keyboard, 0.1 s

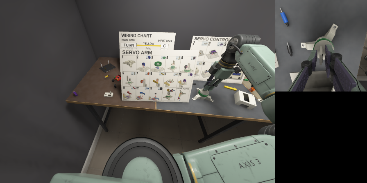R 424 397 395, 0 100 0, -12 0 -99, 17. Base. Camera 482, 0 75 67, 100 0 0

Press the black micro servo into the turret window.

> r4
